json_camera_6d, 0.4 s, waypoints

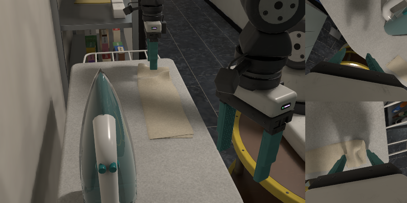R -1 -136 1170, 0 90 44, -10 -44 89, 76. L 147 92 565, -1 85 52, -53 -45 72, 76. Camera 1411, 1 -86 -52
{"right": {"position": [-0.001, -0.136, 1.170], "rotation": [-0.995, 0.042, -0.086, -0.095, -0.438, 0.894], "gripper": 0.076}, "left": {"position": [0.147, 0.092, 0.565], "rotation": [-0.850, 0.268, -0.453, -0.526, -0.446, 0.724], "gripper": 0.076}}

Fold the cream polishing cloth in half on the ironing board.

{"right": {"position": [-0.003, -0.151, 1.166], "rotation": [-0.995, 0.044, -0.086, -0.097, -0.511, 0.854], "gripper": 0.076}, "left": {"position": [0.147, 0.092, 0.564], "rotation": [-0.849, 0.269, -0.455, -0.529, -0.446, 0.722], "gripper": 0.076}}
